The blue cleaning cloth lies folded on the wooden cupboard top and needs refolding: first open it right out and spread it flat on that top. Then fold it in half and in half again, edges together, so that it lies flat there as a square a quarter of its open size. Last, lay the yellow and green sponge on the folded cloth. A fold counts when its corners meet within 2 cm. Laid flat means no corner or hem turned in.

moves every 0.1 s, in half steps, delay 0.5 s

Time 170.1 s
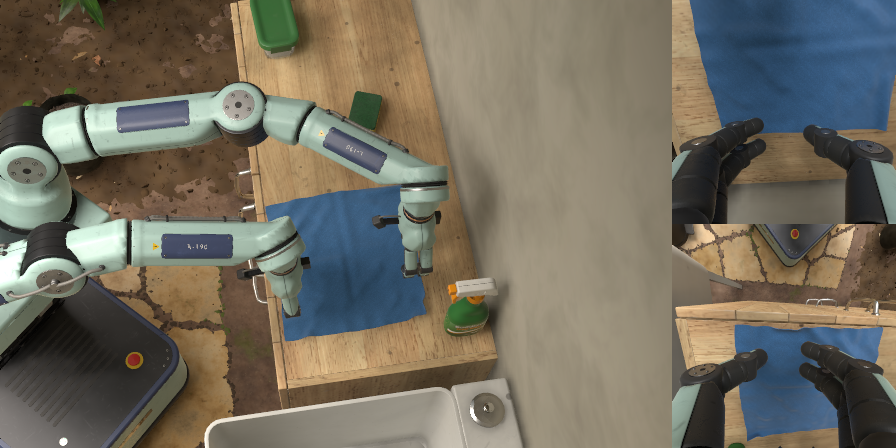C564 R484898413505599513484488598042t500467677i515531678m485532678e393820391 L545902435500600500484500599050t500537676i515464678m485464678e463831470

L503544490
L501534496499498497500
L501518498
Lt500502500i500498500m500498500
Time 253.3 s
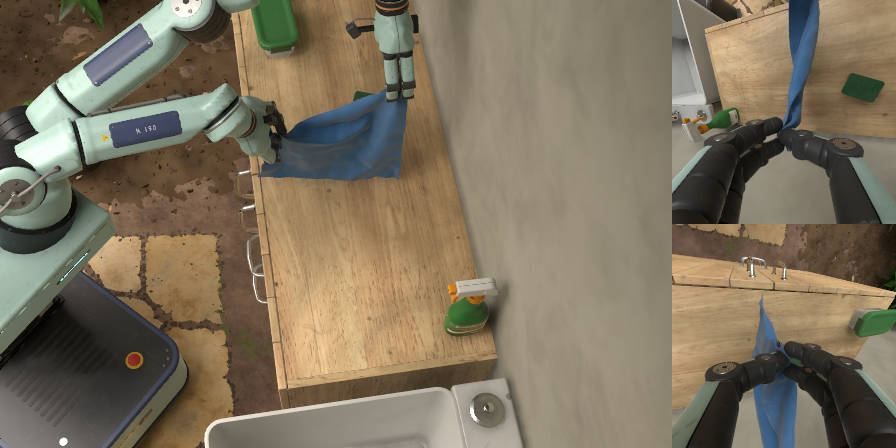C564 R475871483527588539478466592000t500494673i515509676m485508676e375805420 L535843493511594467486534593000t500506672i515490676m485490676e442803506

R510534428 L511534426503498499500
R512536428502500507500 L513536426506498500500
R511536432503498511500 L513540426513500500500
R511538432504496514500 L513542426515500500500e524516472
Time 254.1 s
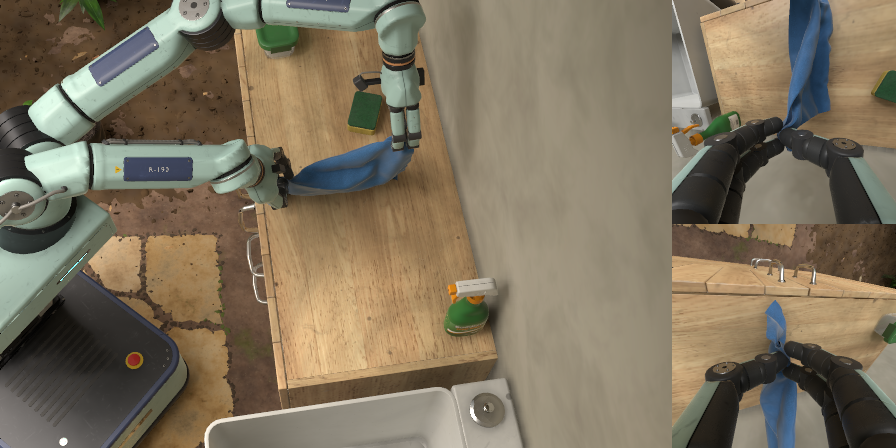C564 R479888462524588540480464591000t500494673i515509676m485508676e379803412 L539861472510595471485530594000t500506672i515490676m485490676e446810506

R509540452501498509500 L511552438509500499500
R508540454502498507500 L512554437508500500500e523530459
R506538456502498507500 L511554438508500500500e527534454
R504534459502498507500 L509556438508498500500
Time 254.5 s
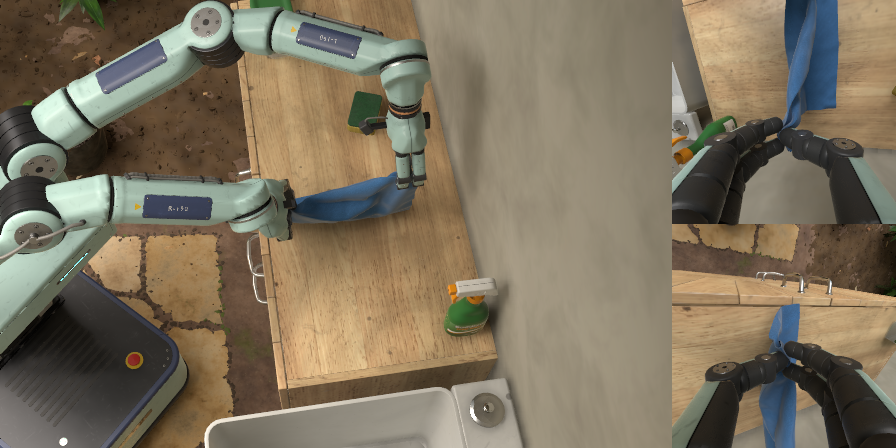C564 R480897450516589543481460590000t500494673i515509676m485508676e386809403 L541871458510598481484521597000t500506672i515490676m485490676e451814499

R505530466504498508500 L511556438509498499500
R505522472504498508500 L509556440509500499500
R505518477502498507500 L509556440509500499500
R504514482502498507500 L508558442508500500500
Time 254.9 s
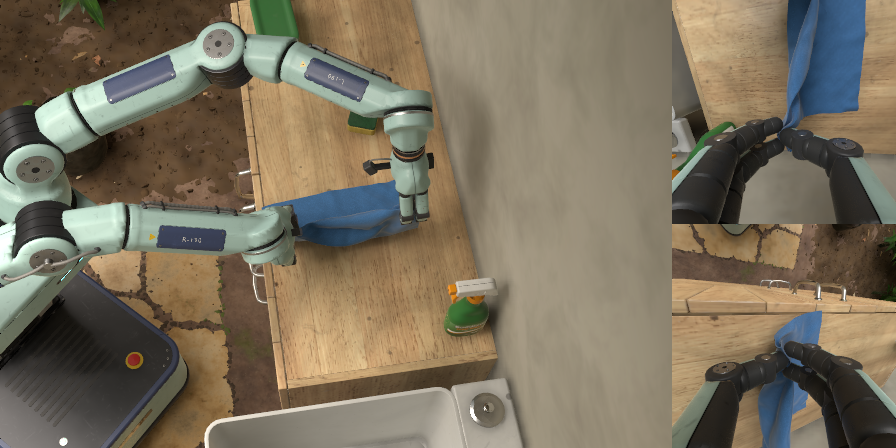C564 R482905440510589544482458589000t500494673i515509676m485508676e391817396 L544883445509599487484515598000t500506672i515490676m485490676e456820490

R501512484503498505500 L508556442508500500500
R501512484504498501500 L508556442509500499500e514538437
R500510485504498499500 L505554445509500499500e511542438
R501508490504498501500 L504544453507500498500e506530447
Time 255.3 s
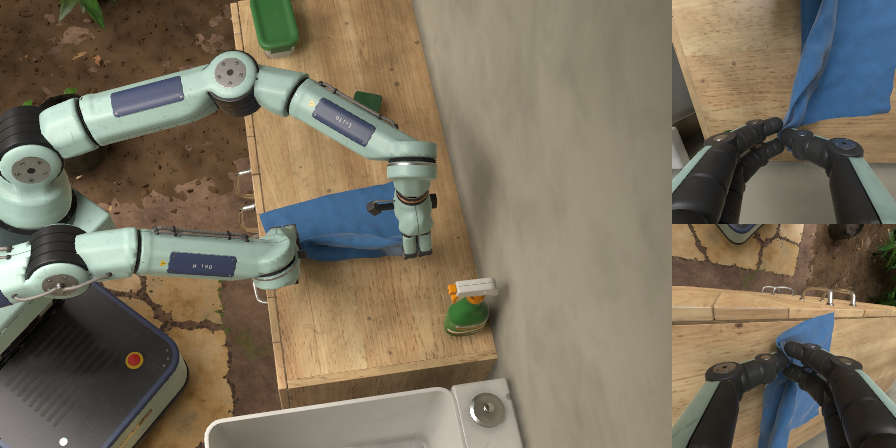C564 R483910434505589546483455588000t500494673i515509676m485508676e395825390 L546895432509599493484508598000t500506672i515490676m485490676e461826479

R500506492504498501500 L505532466e505520458
L504518482503500499500e501514477
Le500504492
hold
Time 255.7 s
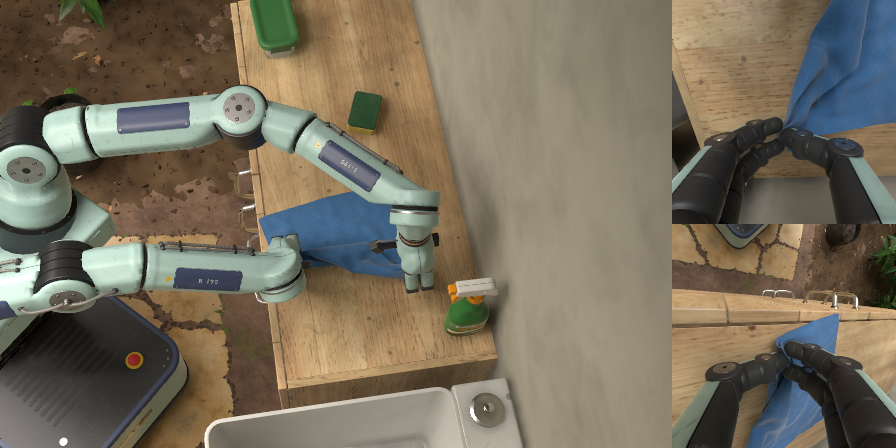C564 R483913431503588548483453586000t500494673i515509676m485508676e396829386 L547907420509600499484502599000t500506672i515490676m485490676e464834465

hold
hold
hold
hold
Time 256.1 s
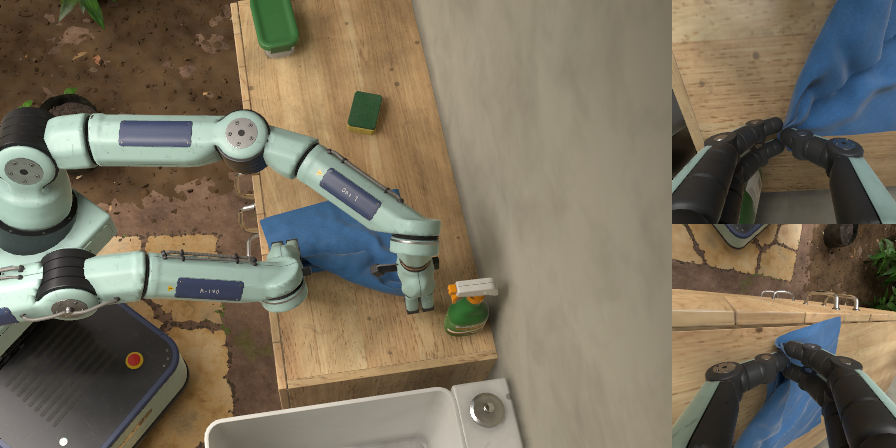C564 R483913430502587550482451585000t500494673i515509676m485508676e396831385 L548911416509600501484500599000t500506673i515490676m485490676e464837458

R500500500 L499498497
hold
hold
L500498500
hold
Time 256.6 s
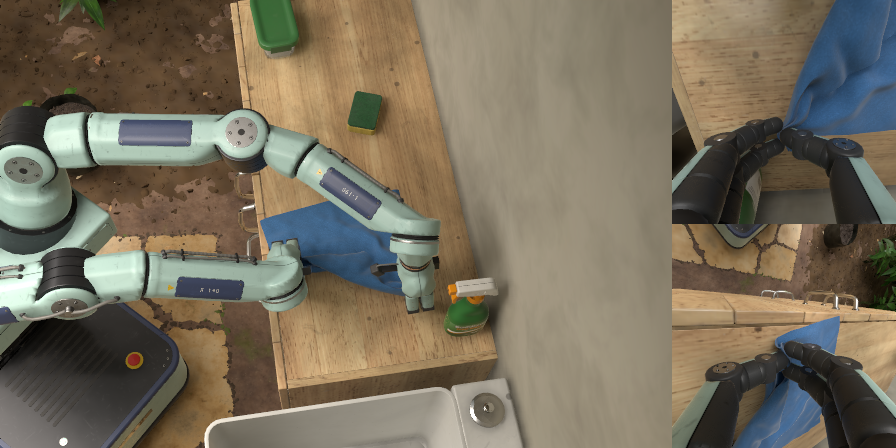C564 R483913430502587550482451585000t500494673i515509676m485508676e397831385 L548911416510600501484500599000t500506673i515490676m485490676e464837459

hold
R497500497 L499490516499498502500
R495500494 L501482532499496502500
R496500492 L503478545499496502500
R494502492 L502482547499496504500
R495502490 L501492549499496504500
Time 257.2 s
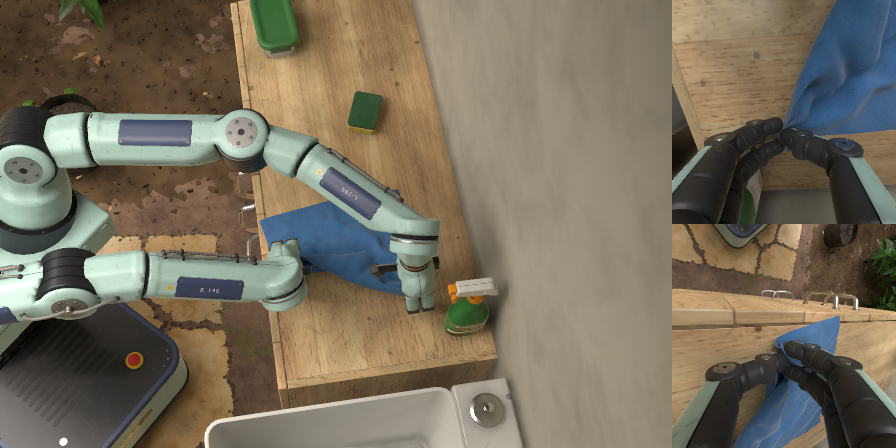C564 R483914430502587550482451586000t500494673i515509676m485508676e397831385 L548911416510600501484500599000t500506673i515490676m485490676e464837458

R494500492 L499502550501496504500
R494500492 L497512549501496504500
R494500492 L496518547499496504500e498514533
R496500492 L493518548499496504500
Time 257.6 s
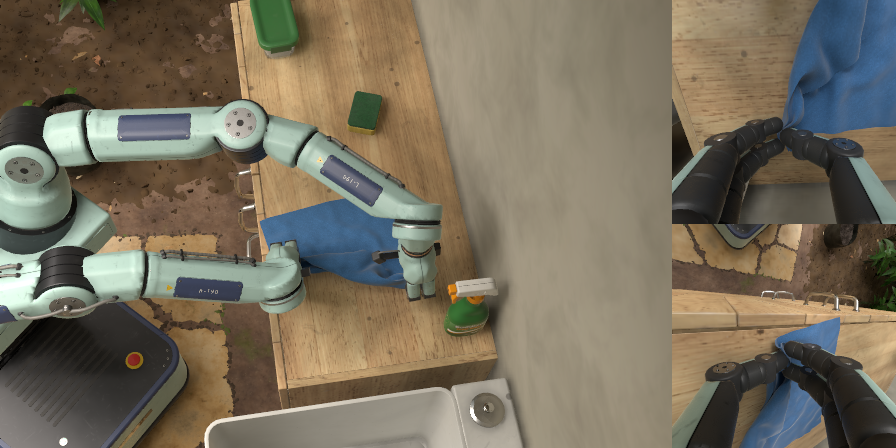C564 R482914429502587550482451585000t500494673i515509676m485508676e396829385 L548907424508600501481501598000t500506672i515490676m485490676e464834463

R495500496 L491516549499496502500
R495500496 L491514548499496502500
R497498497 L489514549499496504500
R497500497 L487510548501496504500
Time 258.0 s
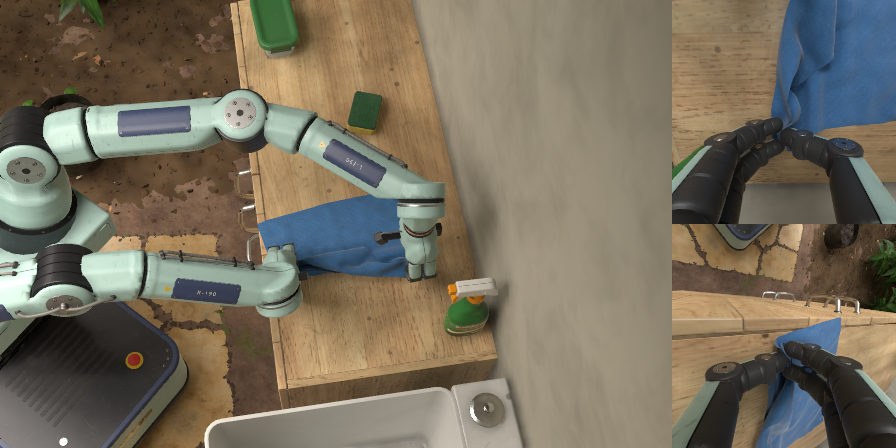C564 R481914427502587550482451585000t500494673i515509676m485508676e396826384 L548909434505600501478500598000t500506672i515490676m485490676e463835469

L483506547501494504500
L482502545499494504500
L485500541499496504500
L492500525
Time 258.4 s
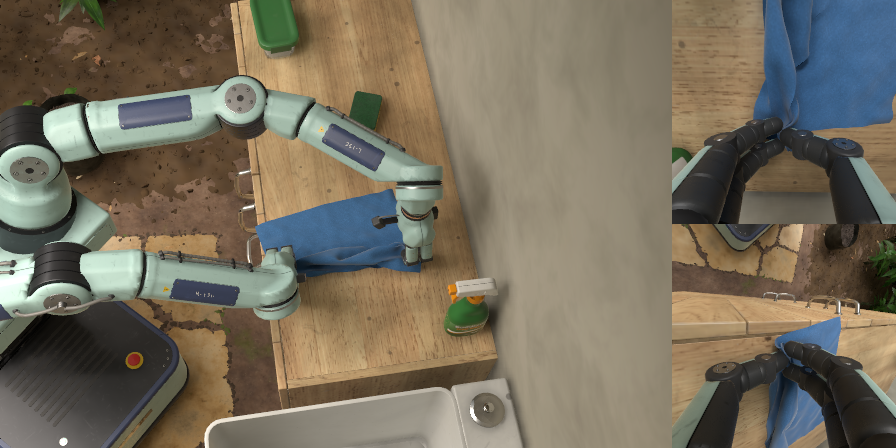C564 R481914426502587550482451585000t500494673i515509676m485508676e396824384 L546913444503600500475500597000t500506672i515490676m485490676e462836478

hold
hold
hold
hold
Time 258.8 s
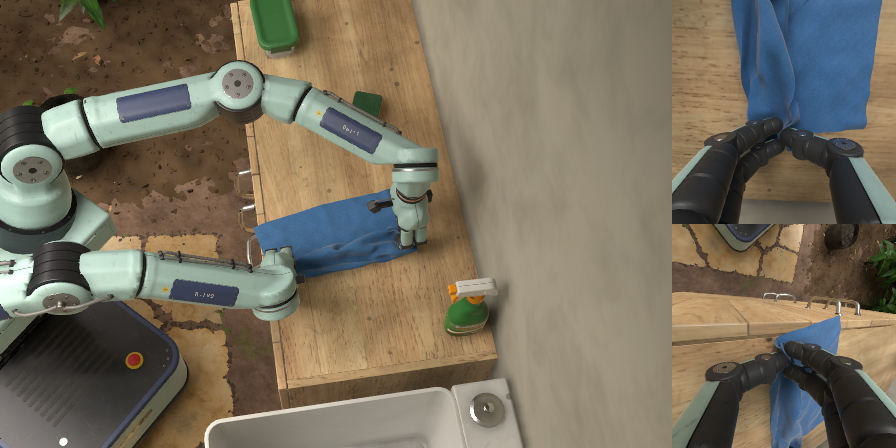C564 R480914426502587550482451585000t500494673i515509676m485508676e396824384 L543914454500600500472500596000t500506672i515490676m485490676e460835486

hold
L500502500
hold
hold
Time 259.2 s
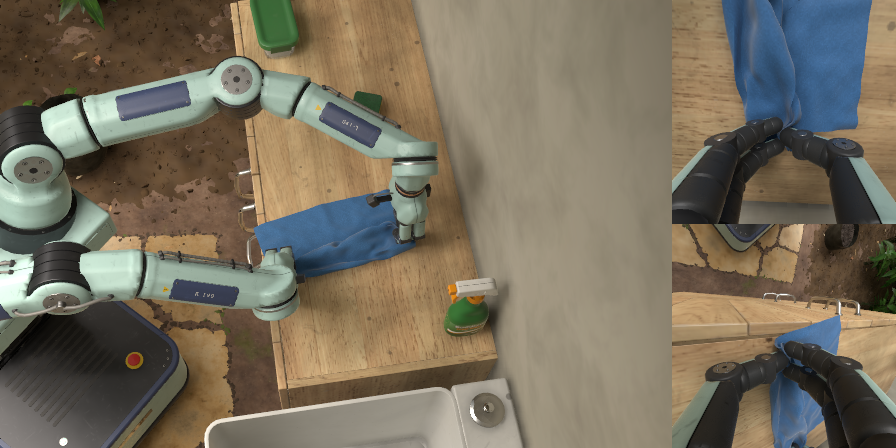C564 R480914426502587550482451586000t500494673i515509676m485508676e396824384 L542914455500600500472500596000t500506672i515490676m485490676e460834486

hold
L493500508e495504515
L488500519e491504529
L483500526500498500500
L483500526
L484500524
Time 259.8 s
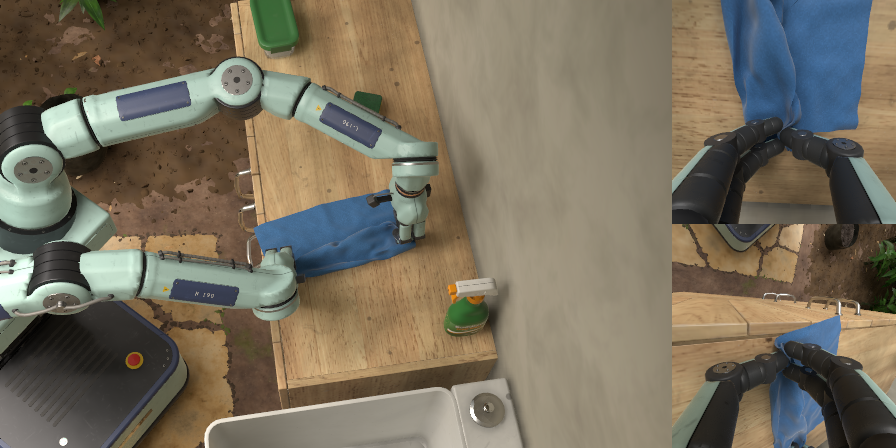C564 R480914426502587550482451586000t500494673i515509676m485508676e396824384 L542914455500600500472500596000t500506672i515490676m485490676e460835486

L484500524500498500500
L484498524
L485498522t500481490
L490498512t500490495i500511495m500511495
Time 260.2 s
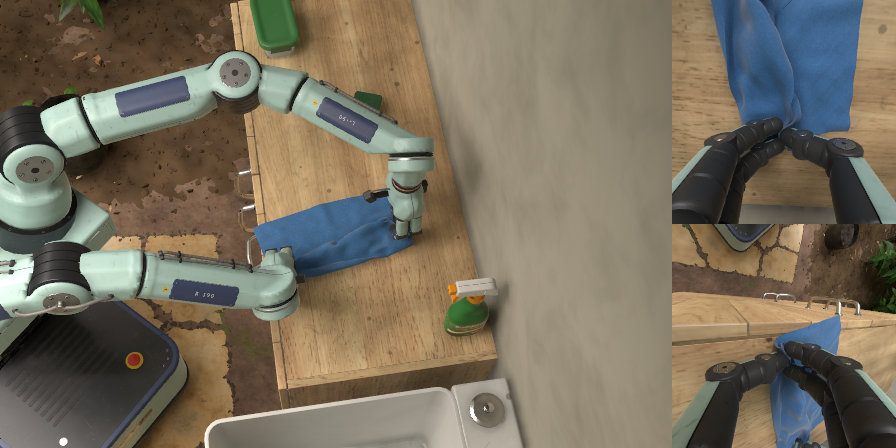C564 R480914426502587550482451585000t500494673i515509676m485508676e396824384 L540914459500600500471500596000t500506672i515490676m485490676e458835493

Lt500507501i500496499m500496499
Lt500519503i500486501m500486501
L500500500t500522504i500484502m500484502
Lt500515503i500488502m500488502
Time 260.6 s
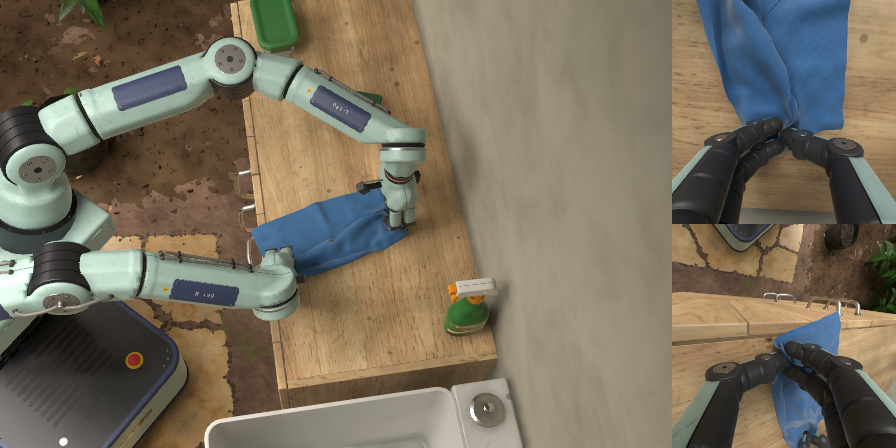C564 R480914426502587550482451585000t500494673i515509676m485508676e396824384 L537914464500600500470500595000t500506673i515490676m485490676e455833499

Lt500506501i500495501m500495501
Lt500501500
hold
hold
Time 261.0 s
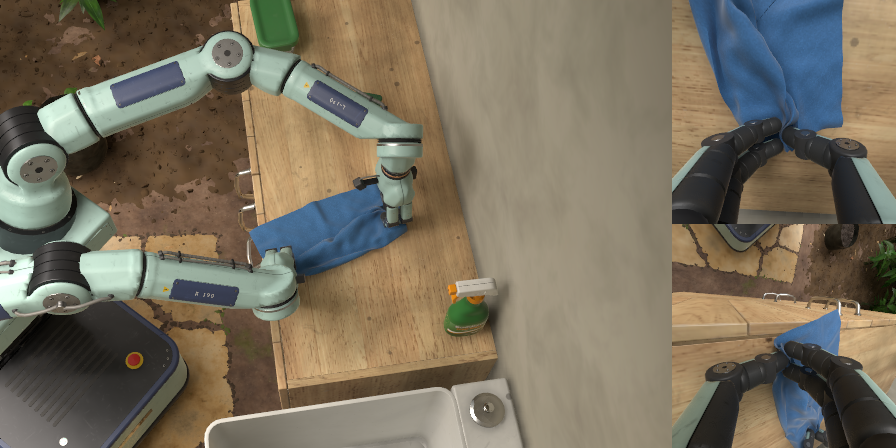C564 R480914426502587550482451585000t500494673i515509676m485508676e396824384 L536914465500600500470500595013t500518675i515482677m485482677e455833499

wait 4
L500496500t500502500i500498500m500498500
L500482500t500506500i500494500m500494500
L498466499t500509500i500491500m500491500
L494452498t500510500i500489500m500489500
L489448496t500509500i500490500m500490500e491474510
L477450495i500494500
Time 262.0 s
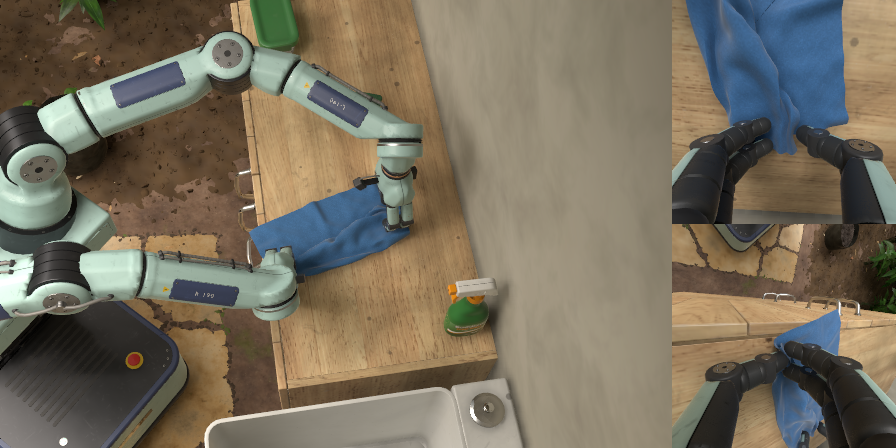C564 R480914426502587550482451586000t500494673i515509676m485508676e396824384 L536914465500600500470500595031t500528676i515474678m485474678e455833499

L465458491
L456466488
L450474486
L451480489
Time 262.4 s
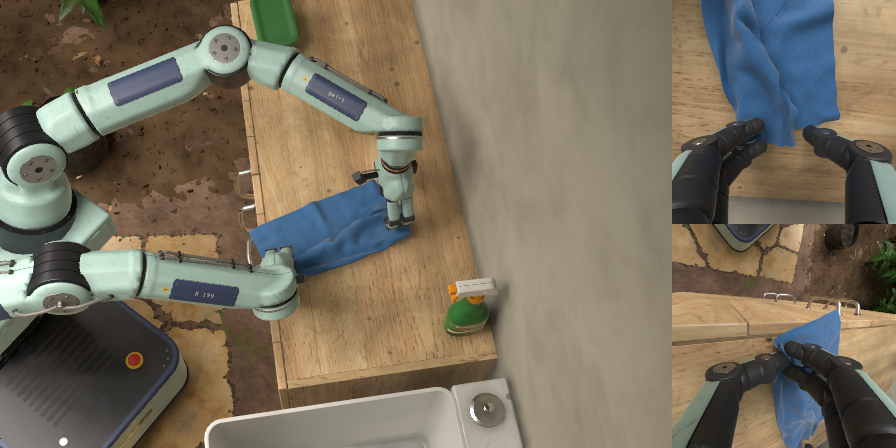C564 R480914426502587550482451585000t500494673i515509676m485508676e396824384 L535905465500600500470500595054t500539676i515462678m485463678e453827500

L457482491
L473490493
L490496497
hold
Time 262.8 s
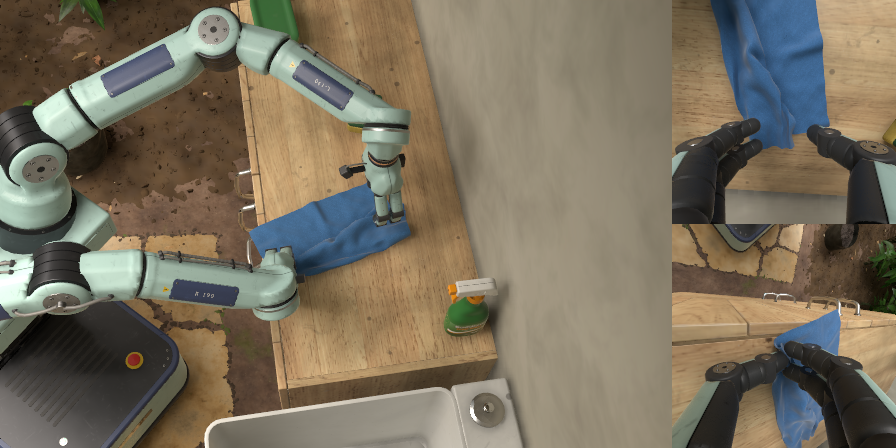C564 R480914426502587550482451585000t500494673i515509676m485508676e396824384 L526898463500600500470500595059t500542676i515460678m485460678e449821506

hold
hold
L492512527502498501500e490508518
L484526556504494501500e481512534
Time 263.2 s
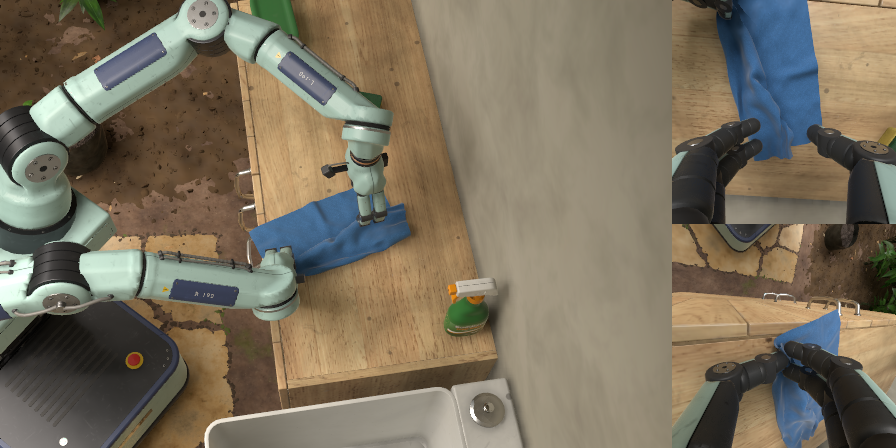C564 R480914426502587550482451585000t500494673i515509676m485508676e396824384 L520895461500600500470500595059t500542676i515460678m485460678e446818510

L480538577506492502500e474514542
L479544581506492502500
L482558564505494504500
L489566541
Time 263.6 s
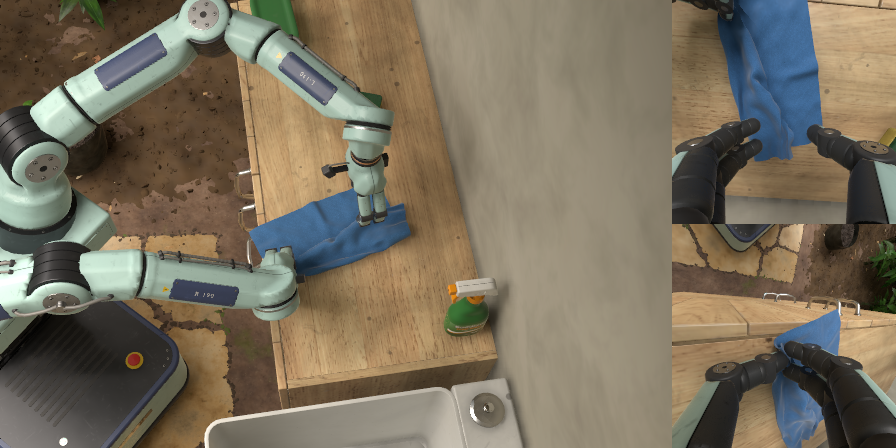C564 R480914426502587550482451585000t500494673i515509676m485508676e396824384 L520896463500600501470499595059t500542676i515460678m485459678e445818511

L495558517
L498542506e500530508
L498522499
L503508499
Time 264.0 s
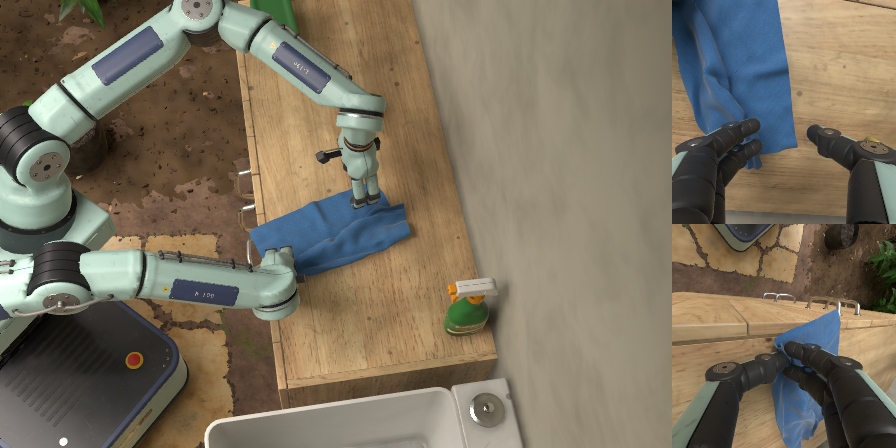C564 R480914426502587550482451585000t500494673i515509676m485508676e396824384 L515906479498600504464495593059t500542676i515460678m485459678e441822519

R502500501 L511504493500504500500i500499500
R504500499 L521502486500510500500
R506500500 L527502481502512501500
R506500500 L529502480503512499500
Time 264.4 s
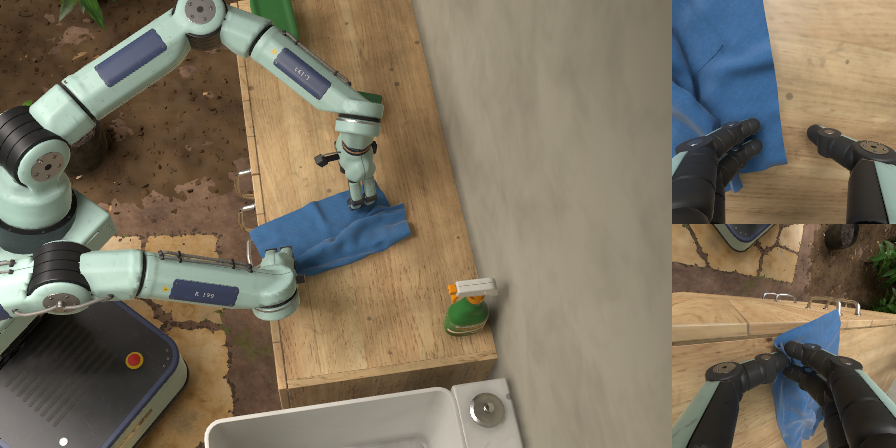C564 R480914426502587550482451586000t500494673i515509676m485508676e396824384 L515915481498600505464495593059t500542676i515460678m485460678e441827520

R506500502 L529502480503514499500
R506500502 L529502480500514500500i500498501
R506500502 L529502480500512500500i500497501m500498501e522514471
R506500500 L529502482501512498500
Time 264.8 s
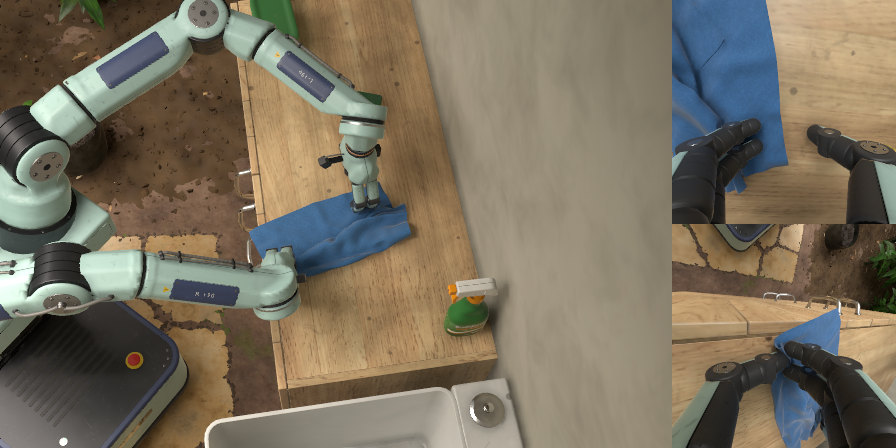C564 R481914426502587550482451586000t500494673i515509676m485508676e396825384 L519915479498600504470495595058t500542676i515461678m485460678e443828517

R506500502 L527502481503512499500
R506500502 L524502483502512501500m500498500
L516504488
L508498496i500497500
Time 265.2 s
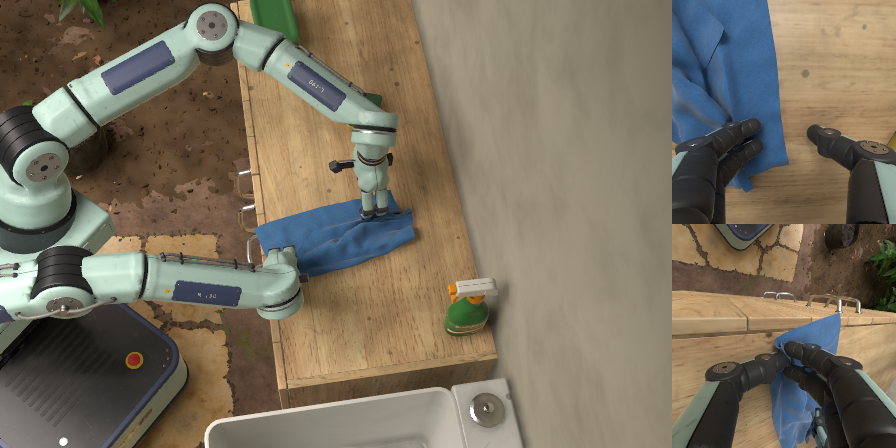C564 R482914426502587550482451586000t500494673i515509676m485508676e396828384 L525915475498600504479495598059t500542676i515460678m485460678e448829511

L500474500
L499446497
R499498497 L488430492i500501500m500501500e487458507
L475434486498500499500i500502500e483460515
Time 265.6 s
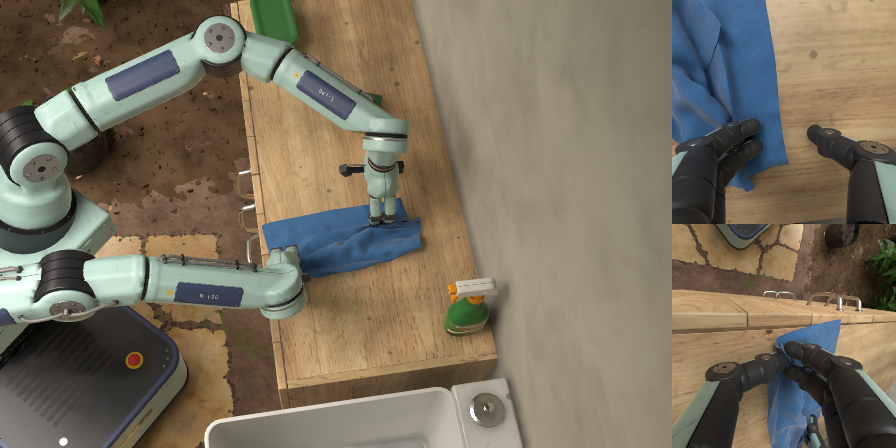C564 R483914426502587550482451586000t500494673i515509676m485508676e397830383 L529915472499600505486495599059t500542676i515460678m485460678e451830506

L459452479e478468524
L444468470496498501500
L438480464494496500500
L438486464
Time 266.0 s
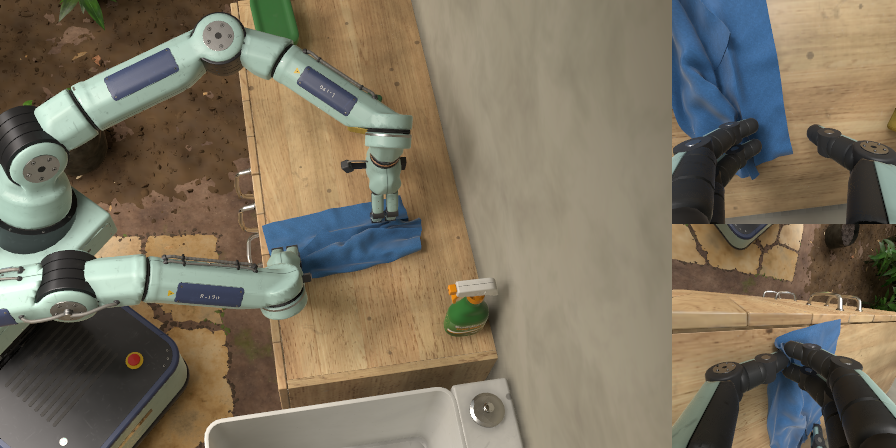C564 R483914426502587550482451585000t500494673i515509676m485508676e397830383 L529906471499600505486495599061t500542676i515457678m485458678e450824506

L441490467496498501500
R500500500 L450492472496498501500e483496522
L469494484
L489498494497500501500
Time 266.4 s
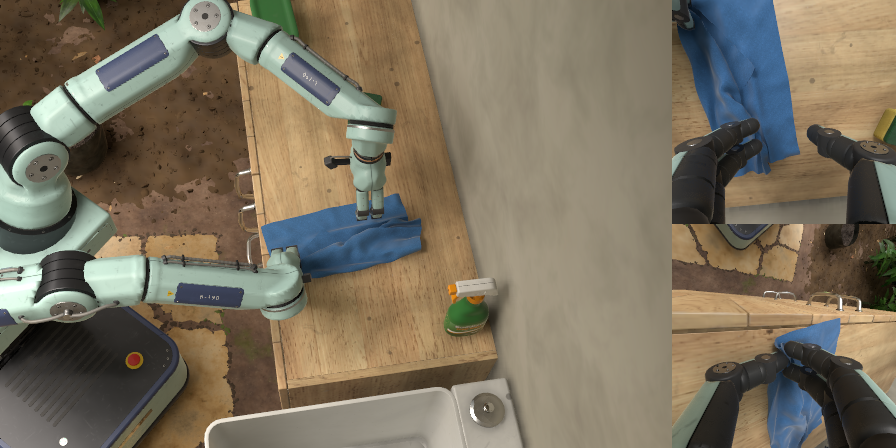C564 R483914426502587550482451585000t500494673i515509676m485508676e397830383 L518898465500600502485498599060t500542676i515459678m485459678e445818512

hold
hold
hold
L499502497500484500500t500497500i500504500m500504500
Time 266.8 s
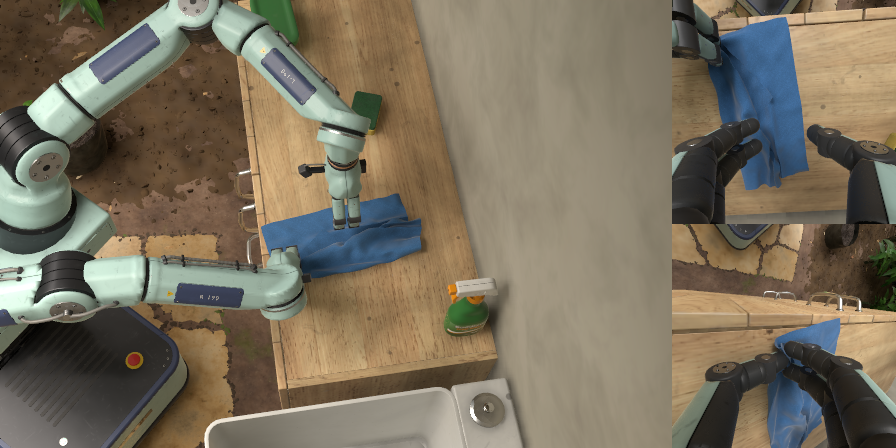C564 R483914426502587550482451585000t500494673i515509676m485508676e397830383 L508897460500600500483500599060t500542676i515459678m485459678e441816516

L499506496500470500500t500495500i500505500m500505500
L499508496500464500500i500505500m500505500
L497508495500464500500t500495500i500505500m500505500e504512501
L497508495500464500500t500498500i500502500m500502500e504514501
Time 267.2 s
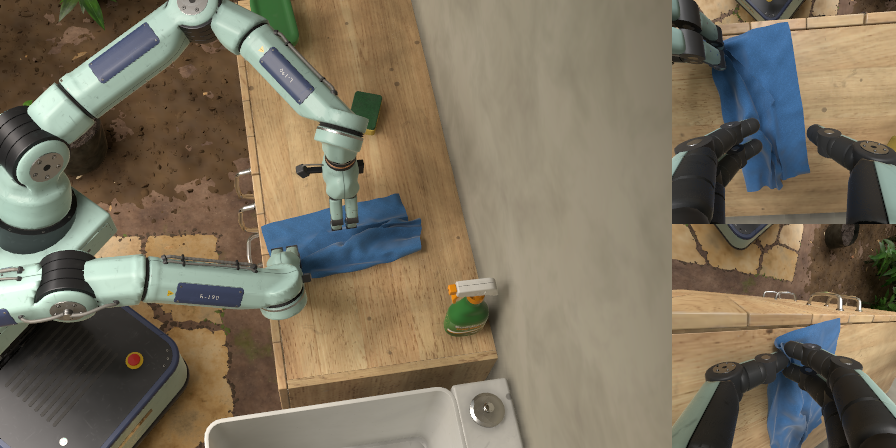C564 R483914426502587550482451586000t500494673i515509676m485508676e397830383 L508897459500600499483500599060t500542676i515459678m485459678e441816517

L497508495500466500500t500489498i500509498m500509498e504512499
L499506496500466500500t500498500i500502500m500502500e505510497
L499506496500464500500t500493499i500506499m500506499
L499508496500464500500t500504501i500498501m500498501
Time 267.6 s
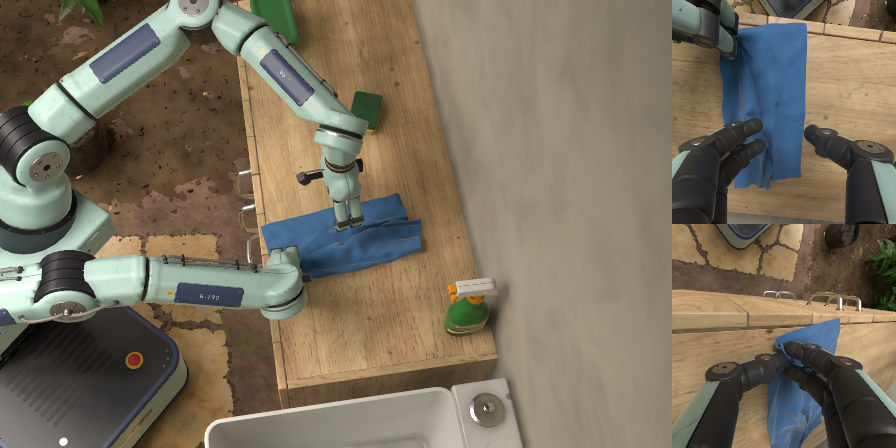C564 R483914426502587550482451586000t500494673i515509676m485508676e397830383 L508898458500600500460500592049t500537676i515464678m485465678e441818517

L497508495500464500500t500503501
L497506495500464500500e504516501
L499506496500466500500
L499508496499466502500
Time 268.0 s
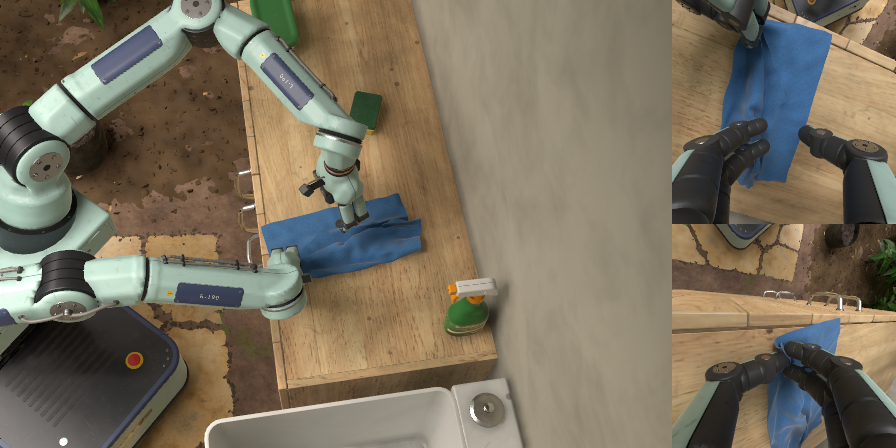C564 R483914426502587550482451586000t500494673i515509676m485508676e397830383 L508900458500600500438500578038t500530676i515470678m485470678e442820517

L499508496500464500500
L497508495500464500500
L497506497500464500500
L497506495500464500500e504516499
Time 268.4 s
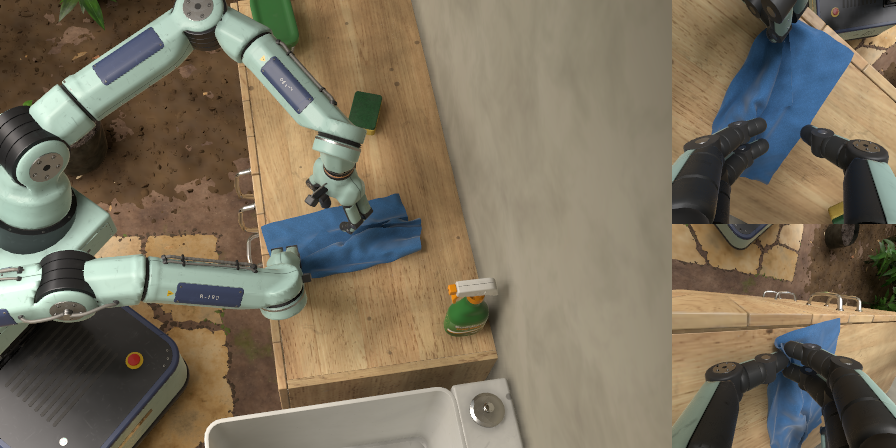C564 R483914426502587550482451586000t500494673i515509676m485508676e397830383 L507901457500600500420500560042t500533677i515468678m485468678e442823517

L499506496500466500500
L499508496500466500500
L497508495500464500500
L497508495500464500500
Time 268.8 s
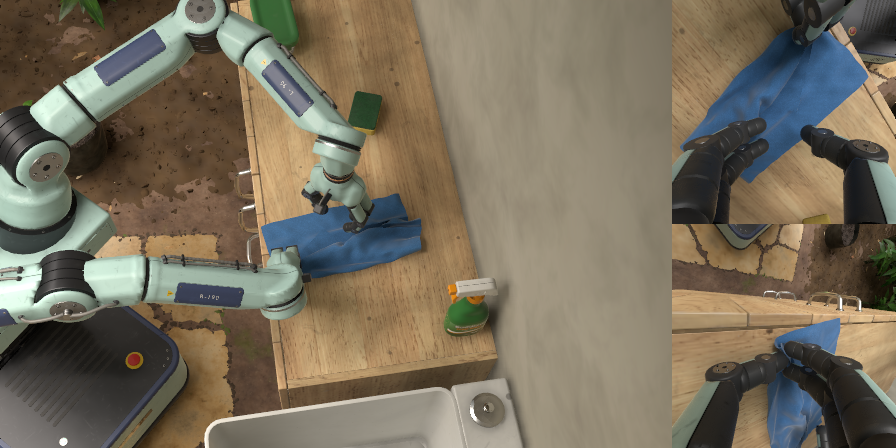C564 R483914426502587550482451586000t500494673i515509676m485508676e397830383 L507903456500600500407500536042t500533677i515468678m485468678e443824517

L499506496500464500500e505514497
L499506496499464502500
L497506495500466500500
L497508495500466500500e502516501
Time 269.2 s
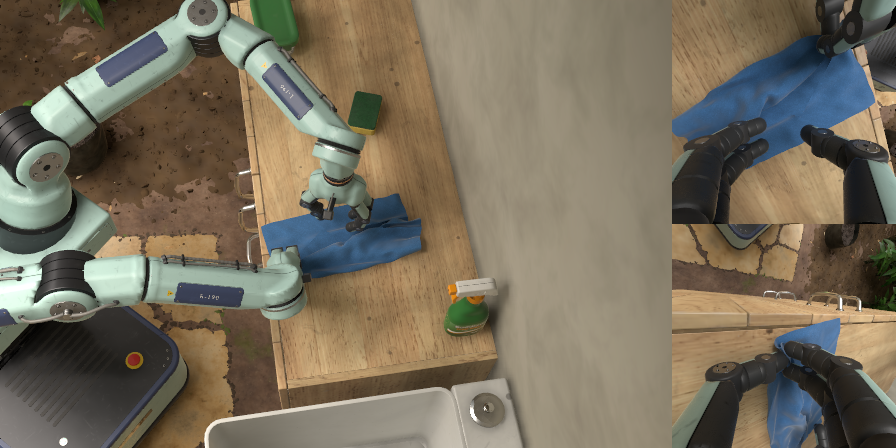C564 R483914426502587550482451586000t500494673i515509676m485508676e397830383 L507905455500600499401500511042t500533677i515468678m485468678e443827517

L497508495500464500500e504522499
L499508497502464501500
L499508497500466500500
L497506495500466500500
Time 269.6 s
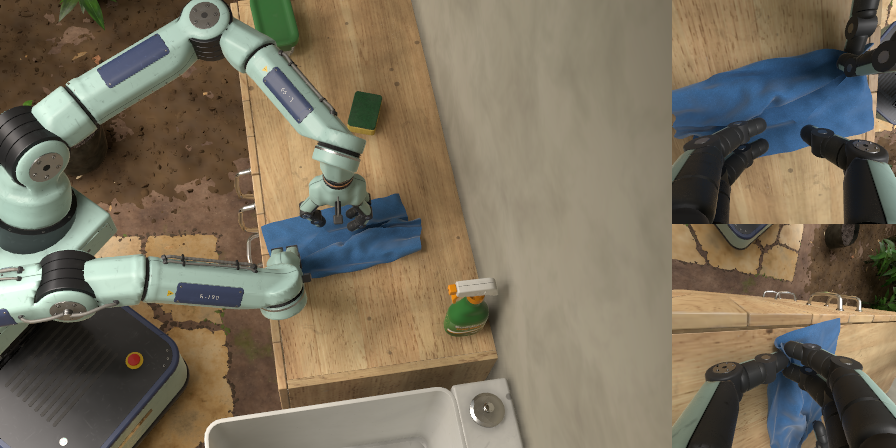C564 R483914426502587550482451586000t500494673i515509676m485508676e397830383 L506906454499600499401499485042t500533677i515468678m485468678e444830517

L497506495500466500500
L499504496500478500500
hold
hold
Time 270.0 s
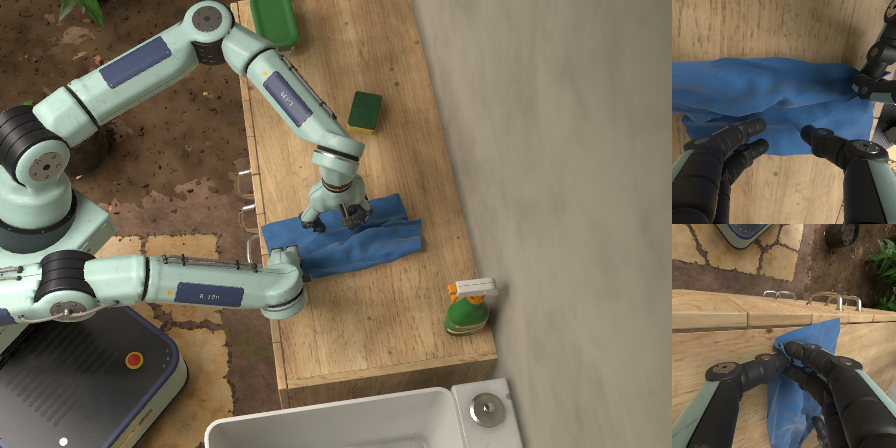C564 R483914426502587550482451585000t500494673i515509676m485508676e397830383 L506908453499600499409499460042t500533677i515468678m485468678e444833517

hold
L506504502500500500500t500503500i500497500m500497500
L511510506500498500500t500507500i500493500m500493500
L515516507t500507500m500493500
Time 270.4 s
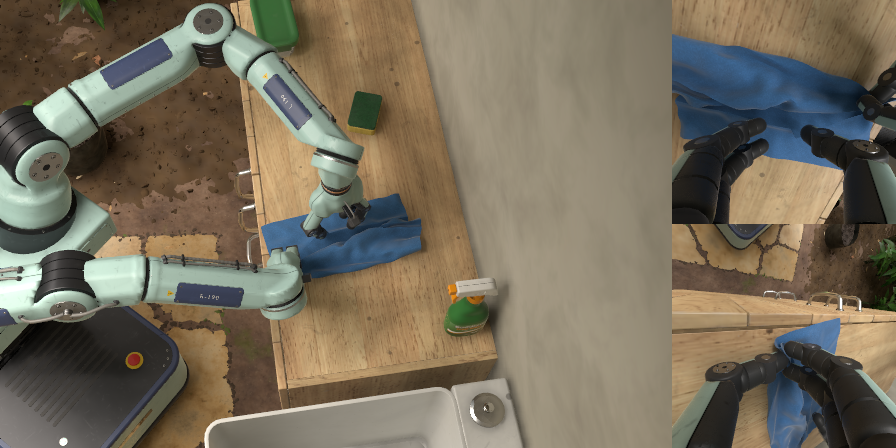C564 R483914426502587550482451586000t500494673i515509676m485508676e397830383 L506909453499600499416499445042t500533677i515468678m485468678e445834517

L513516506502498501500e506518494
L511516504503498499500e503520497
L508518502501498498500e503512497
L504520501e500508500
L502518501e500510500
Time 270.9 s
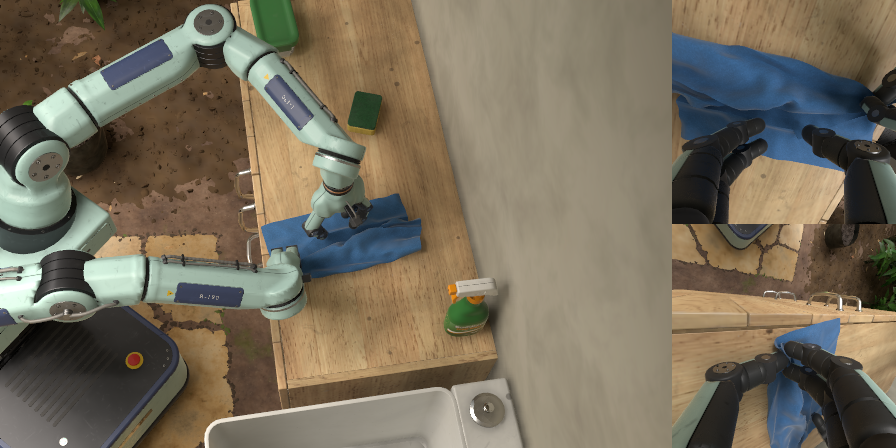C564 R483914426502587550482451586000t500494673i515509676m485508676e397830383 L508910453499600499417499445051t500538677i515464678m485464678e445835516

L500512500e499512502
Lt500501500i500498500m500498500e499508502
L497506501500504500500t500503500i500497500m500497500
L496506501500506500500t500502500i500497500
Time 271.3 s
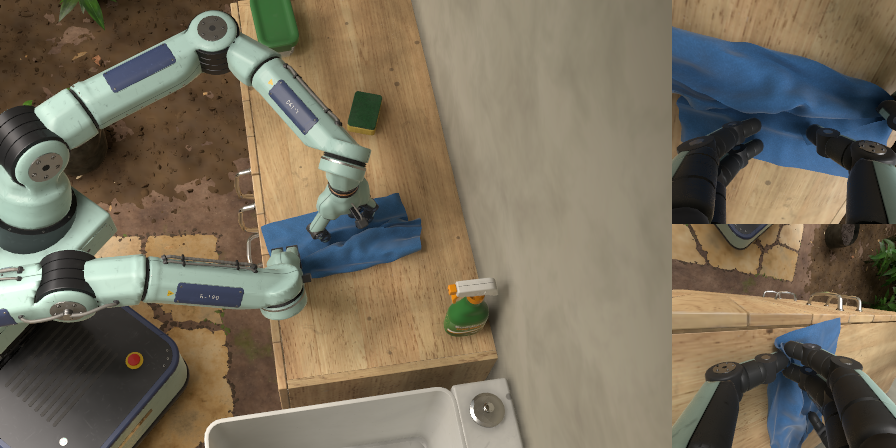C564 R483914426502587550482451586000t500494673i515509676m485508676e397830383 L510914454499600500417499444057t500540677i515461678m485461678e446839515

L494504500500508500500t500505500i500494500m500495500
L494504500499508502500t500504500i500496500m500496500
L494504500499508502500t500507500i500493500m500493500
L493504502500508500500i500495500m500495500
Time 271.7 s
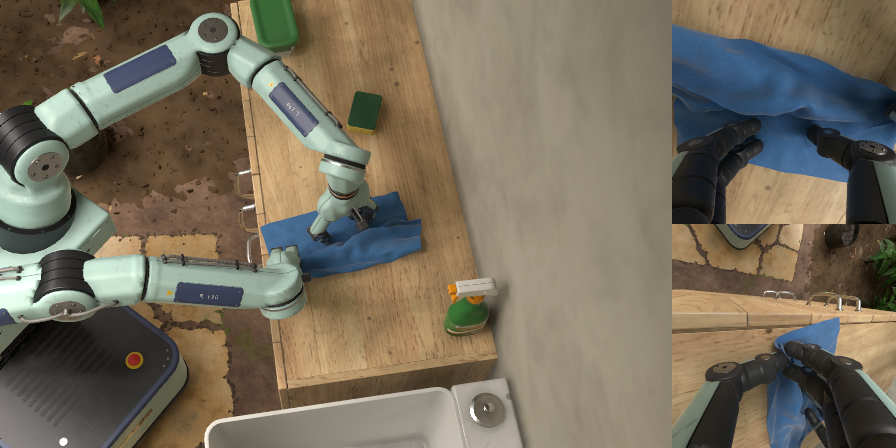C564 R483914426502587550482451585000t500494673i515509676m485508676e397830383 L510916454500600500417500444057t500541676i515461678m485461678e446839515

L493504502500508500500t500507500i500492500m500492500
L493504502500508500500m500494501
L494504500500508500500t500507501i500492501m500492501
L494504500499508502500i500493501m500493501
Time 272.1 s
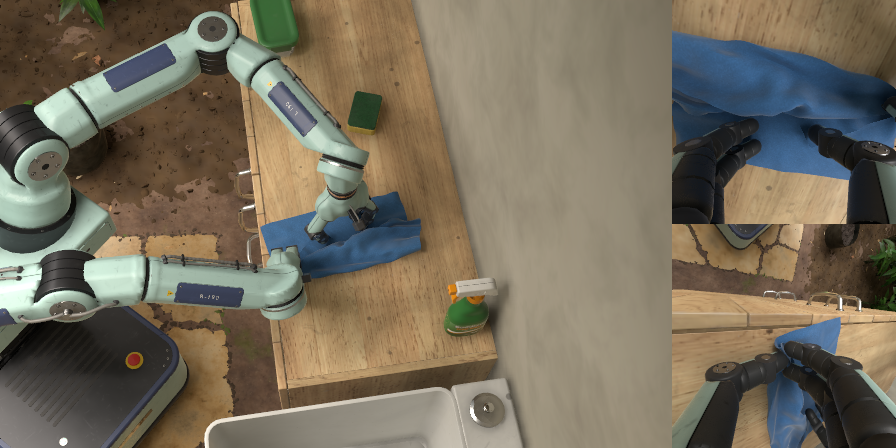C564 R483914426502587550482451585000t500494673i515509676m485508676e397830383 L509916454499600500414499448064t500544676i515457678m485457678e446839516

L495504503499508502500t500506500i500493500m500492500
L495506503500508500500t500506500i500493500m500492500
L493504502500508500500t500505500i500494500m500492500
L493504502499506502500
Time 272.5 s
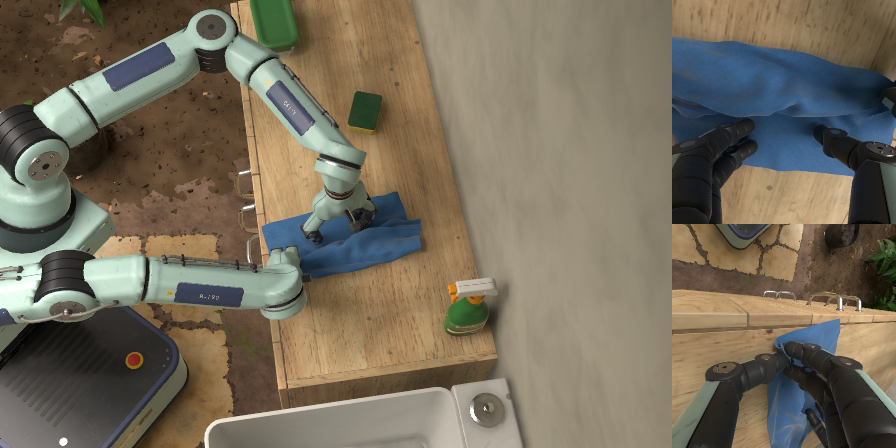C564 R483914426502587550482451585000t500494673i515509676m485508676e397830383 L507916454500600500412500453077t500551676i515451678m485452678e445838517

L497504501499504502500t500497500i500503500m500503500
Lt500487499i500511500m500511500
Lt500477498i500519499m500519499
Lt500475496i500521498m500521498
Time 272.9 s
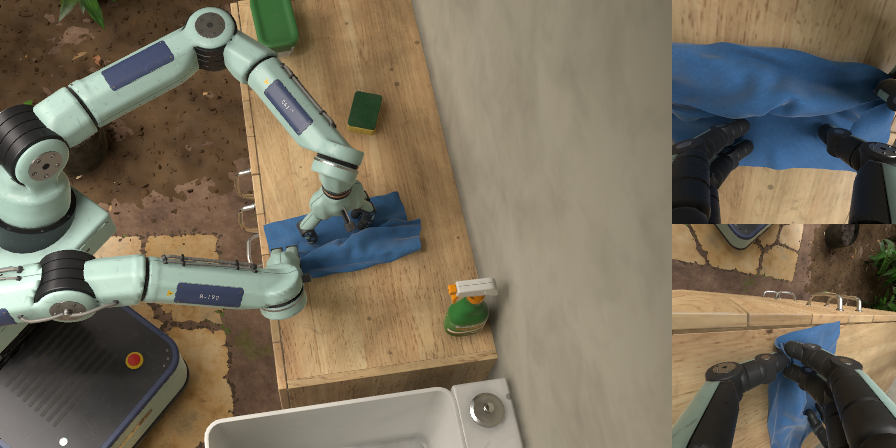C564 R483914426502587550482451585000t500494673i515509676m485508676e397830383 L506916454500600500409500458089t500557677i515445678m485445678e444838518

Lt500482497i500516498m500517498
Lt500491499i500511499m500511499
Lt500498501i500506500m500506500
Lt500500502i500504501m500503501
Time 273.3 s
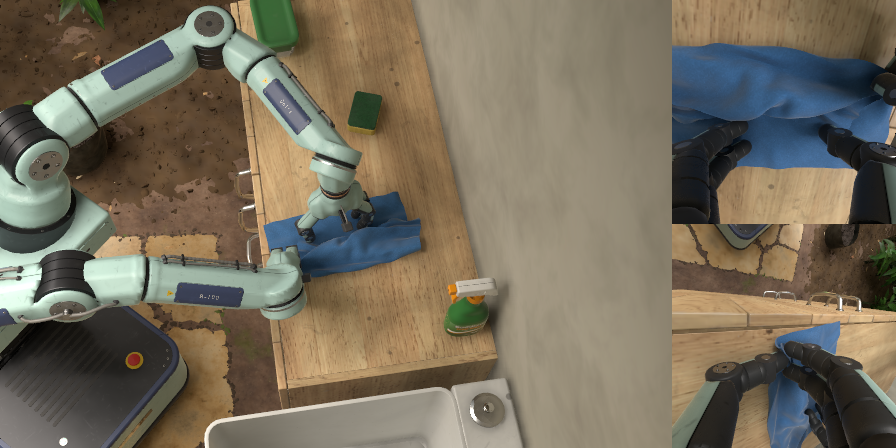C564 R483914426502587550482451585000t500494673i515509676m485508676e397830383 L506916454500600500408500460079t500551676i515449678m485449678e444837518

Lt500501501
Lt500501501m500501501
Lt500500501
L501502498501506498500t500496500i500504500m500504500
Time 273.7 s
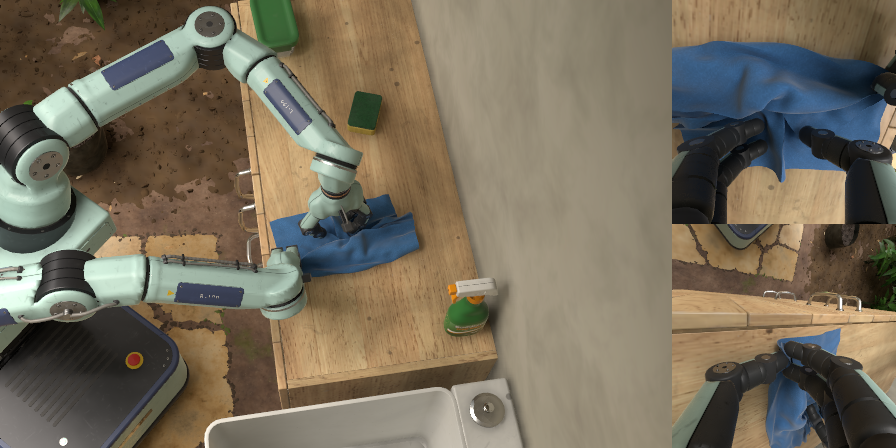C564 R483914426502587550482451585000t500494673i515509676m485508676e397830383 L506916454500600500408500460039t500530674i515468676m485469676e444838518

L501502496501512498500t500493499i500507499m500507499
L505504497503512499500t500495499i500505499m500504499
L506502500t500500501i500500501m500499500
L508502502501502498500t500508502i500492502m500491502
L508502502t500505502i500496502m500495502
